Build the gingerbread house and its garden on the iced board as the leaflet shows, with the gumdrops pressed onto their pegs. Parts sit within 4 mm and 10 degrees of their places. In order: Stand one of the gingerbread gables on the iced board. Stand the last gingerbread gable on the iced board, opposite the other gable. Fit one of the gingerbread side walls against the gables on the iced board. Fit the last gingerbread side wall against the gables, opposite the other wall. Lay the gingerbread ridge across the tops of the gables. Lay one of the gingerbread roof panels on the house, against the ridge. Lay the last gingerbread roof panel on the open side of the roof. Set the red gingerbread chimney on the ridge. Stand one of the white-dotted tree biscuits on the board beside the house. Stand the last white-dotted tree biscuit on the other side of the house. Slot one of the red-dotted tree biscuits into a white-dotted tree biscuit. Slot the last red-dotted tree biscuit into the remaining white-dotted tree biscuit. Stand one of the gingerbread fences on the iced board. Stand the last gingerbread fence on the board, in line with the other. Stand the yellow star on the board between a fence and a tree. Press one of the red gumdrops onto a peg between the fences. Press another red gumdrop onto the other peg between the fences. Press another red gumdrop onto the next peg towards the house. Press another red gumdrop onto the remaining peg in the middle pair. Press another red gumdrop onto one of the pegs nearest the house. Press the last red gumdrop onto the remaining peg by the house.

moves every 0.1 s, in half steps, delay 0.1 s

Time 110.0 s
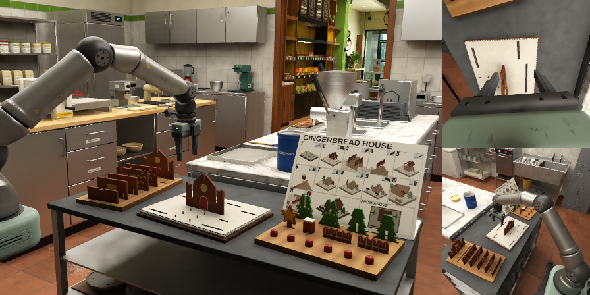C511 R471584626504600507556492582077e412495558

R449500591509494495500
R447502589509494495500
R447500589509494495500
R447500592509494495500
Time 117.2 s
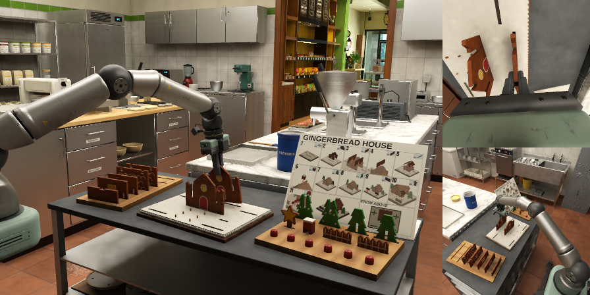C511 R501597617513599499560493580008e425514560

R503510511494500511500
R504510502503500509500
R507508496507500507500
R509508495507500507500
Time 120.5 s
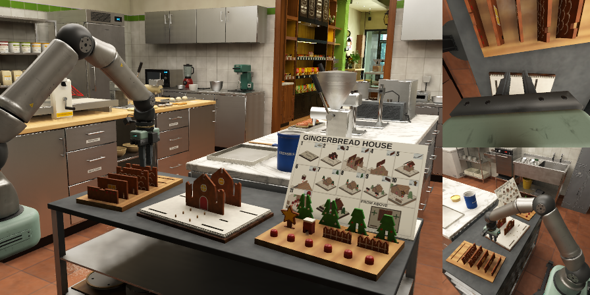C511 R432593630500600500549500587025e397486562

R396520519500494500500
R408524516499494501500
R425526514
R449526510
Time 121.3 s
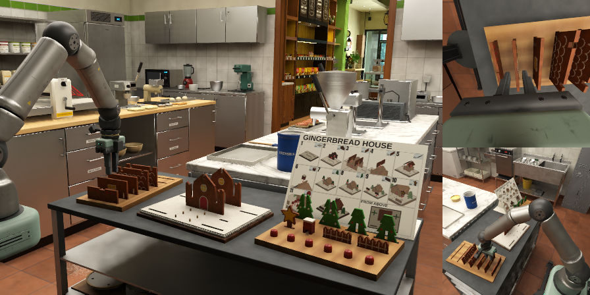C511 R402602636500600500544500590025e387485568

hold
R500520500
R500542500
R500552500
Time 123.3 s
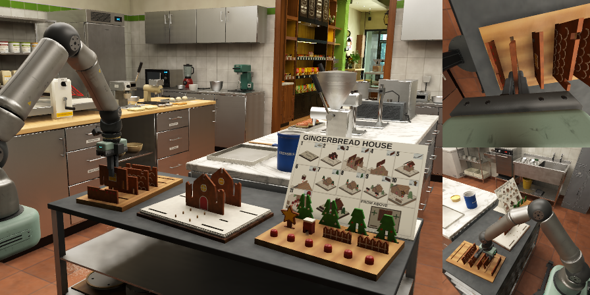C511 R404602635500600500555500584007e387486569

R556424480500538500500
R567430477500538500500
R575440475500536500500
R581450472500538500500
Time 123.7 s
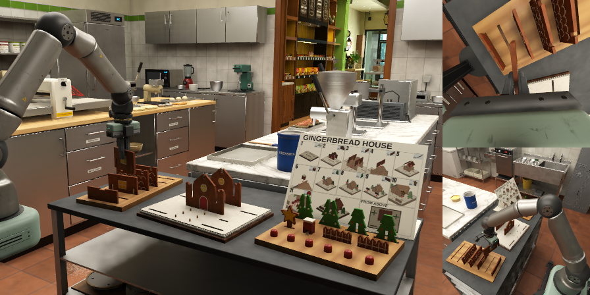C511 R417585631500600500576500565007e386479561

R585456471500538500500
R588460471500536500500
R590466469500536500500
R591470468500538500500
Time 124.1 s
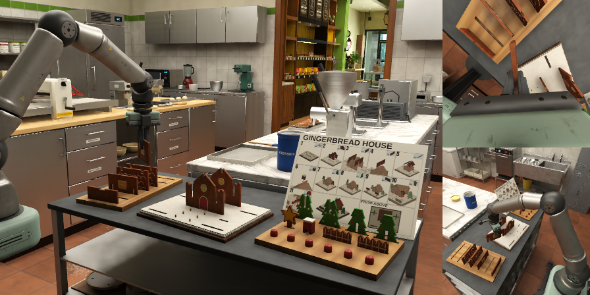C511 R436575624500600500592500540007e389478556

R593474467500538500500
R593480467500538500500
R594486468499538499500
R594492468499536499500
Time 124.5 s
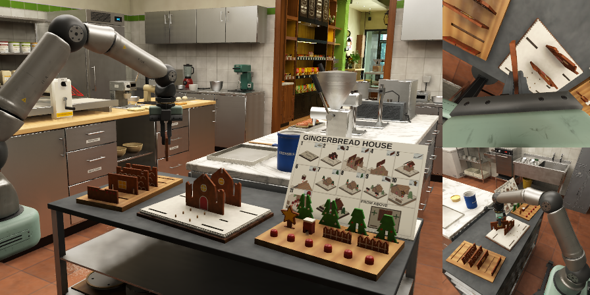C511 R457570617500600500599500511007e396482555

R595496467500536500500
R597502465500538500500
R595508467501538499500
R594514468501538499500
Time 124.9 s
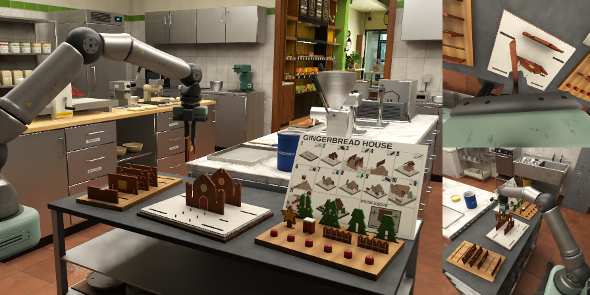C511 R479570609499600500598500482007e407490556

R594520468500538500500
R590530469500536500500
R577540473499534499500
R558546480500530497500
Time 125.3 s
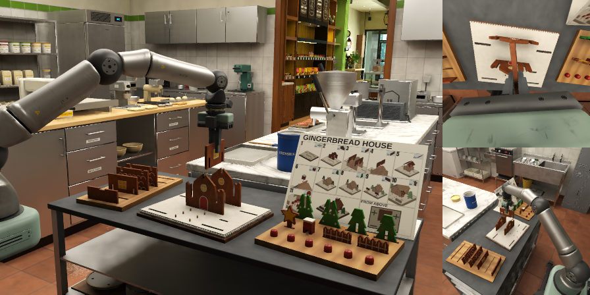C511 R499575602499600500589501455007e420504558

R538546488501524499500
R519538493500516500500
R507526496500510500500
R501512499
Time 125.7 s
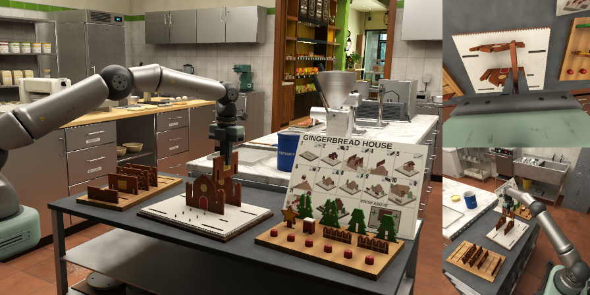C511 R506585600500600500580500441007e426515558

R500502500
hold
hold
hold
R499522499
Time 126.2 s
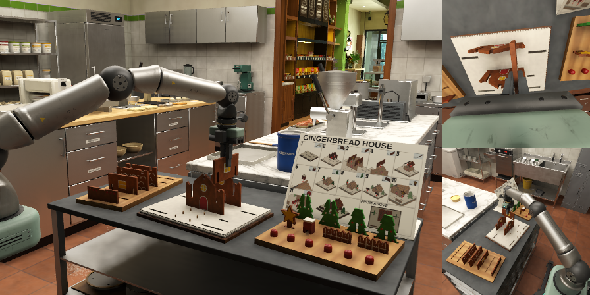C511 R506585600500600500580500440007e427515558

R499546499
R500554500
R499550501
R497544500
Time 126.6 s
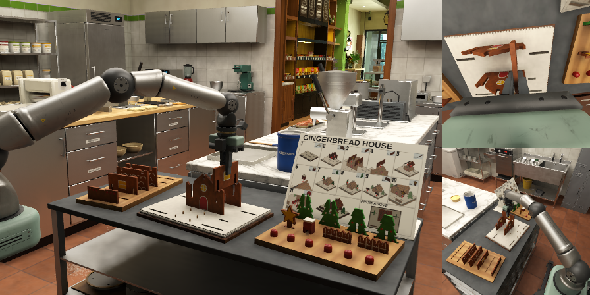C511 R506593599500600500580500440007e427517559

R499538501
R501530501
R501528499
R501534499
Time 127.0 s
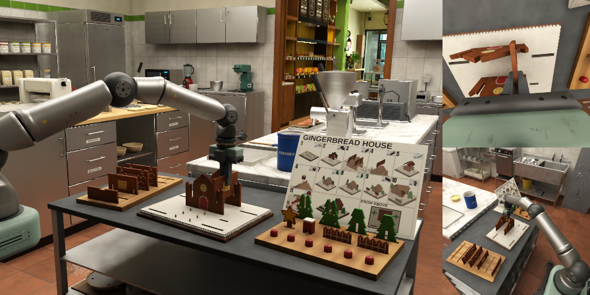C511 R506602600500600500580500440007e428520559

R501542499
R500536500
R500526500
R500512500501500499500
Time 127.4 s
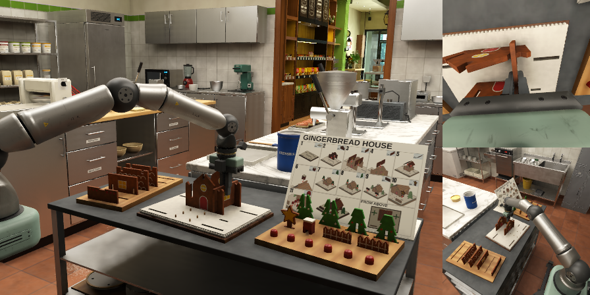C511 R506610599500600500580500440007e430524560

R500504500
hold
hold
R500502500500500500515
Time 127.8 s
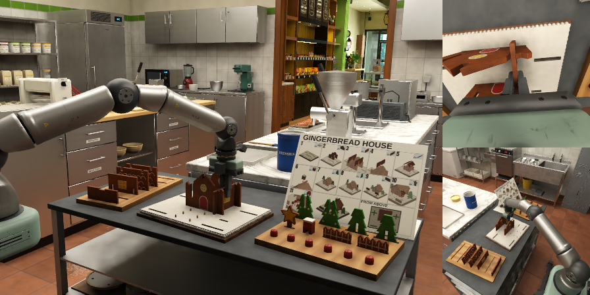C511 R506612599500600500580500440007e430524560

hold
hold
hold
R500488500
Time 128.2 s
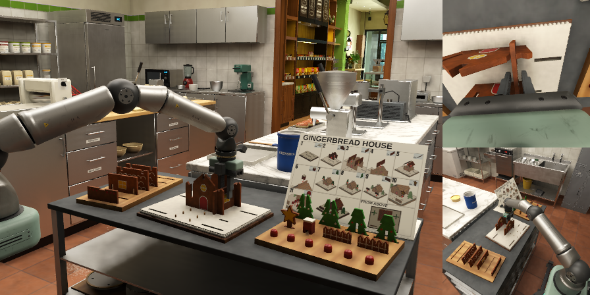C511 R506612599500600500580500440022e430524560

R500466500
R497448503500494500500
R490440504500484500500
R479440512500476500500
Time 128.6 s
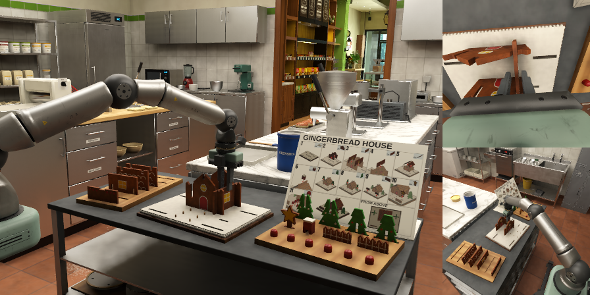C511 R506604600500600500582500443022e429521560

R461444518500470500500
R447454526500468500500
R437464533500468500500
R430472537500466500500
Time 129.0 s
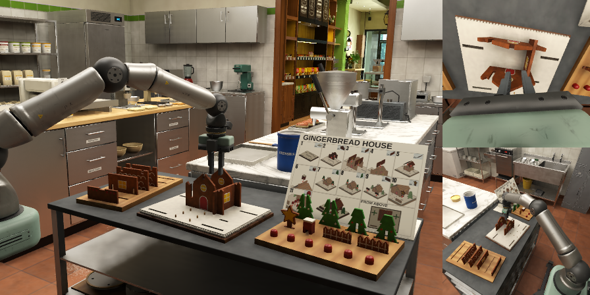C511 R496592604500600501593500463022e423509559

R426478538499464501500
R424484539499464501500
R424492539500464500500
R424494539500464500500
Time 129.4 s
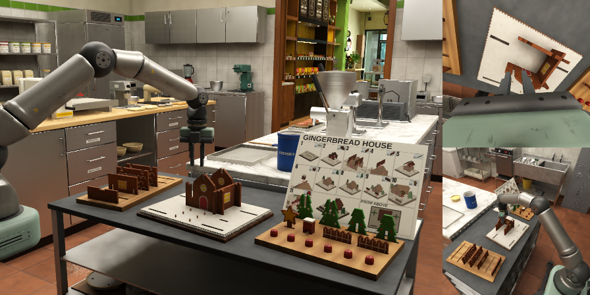C511 R479588613500600500600500490022e414499560

R423496541500466500500
R423498541500466500500
R423500538499464501500
R424502539500464500500
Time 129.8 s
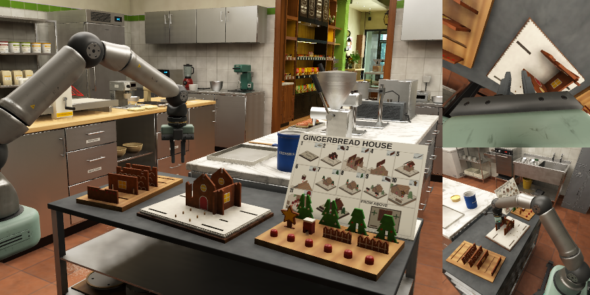C511 R462587622500600500598500518022e406492562

R423504541500464500500
R421502539500464500500
R424504539500466500500
R424506539499466501500
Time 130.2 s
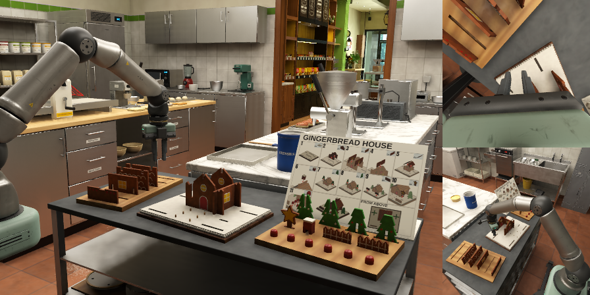C511 R445588631501600500590499544022e399489564

R424506539499464501500
R424510539500464500500
R423512541501464501500
R426518538500466500500
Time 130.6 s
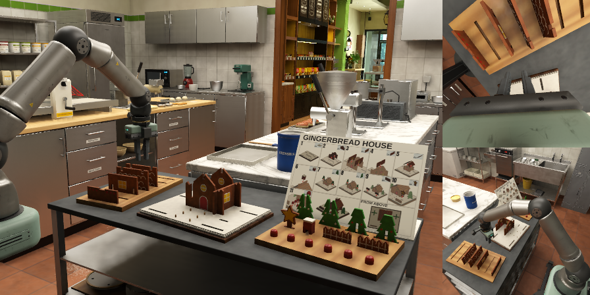C511 R428590640500600500574500567022e394488567

R427524537500466500500
R434530533500466500500
R449538527500470500500
R464538518500476500500
